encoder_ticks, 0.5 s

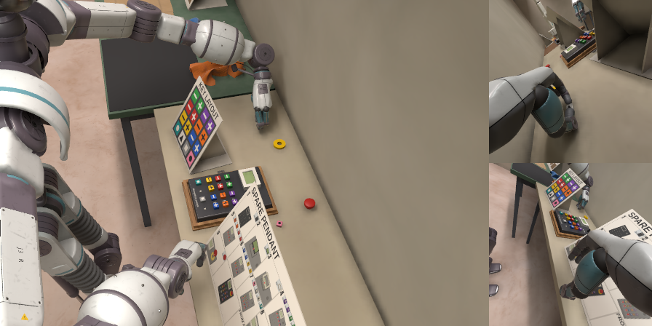R joints 31 90 -73 133 49 -16 3, 310 -293 877, 4 5 -100, 58 81 6, 70, tips 21 13 153, 30 103 155, 6 104 155. L joints 59 42 -71 53 123 -72 -103, 676 312 785, -3 -19 -98, 9 98 -19, 3, tips 24 -39 133, 27 -71 136, 9 -54 85. Torso joints 569. Base. Camera 275 -1005 2094, 17 65 -74, 97 -24 1
2397,3070,1215,3567,2608,1862,2080,70,21,13,153,30,103,155,6,104,155,2717,2524,1240,2655,3449,1227,871,3,24,-39,133,27,-71,136,9,-54,85,569,0,0,2048

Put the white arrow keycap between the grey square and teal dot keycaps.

2396,3070,1214,3567,2605,1863,2082,70,21,13,153,30,103,155,6,104,155,2729,2602,1234,2816,3461,1303,1001,0,26,-49,129,29,-62,131,9,-54,79,569,0,0,2048
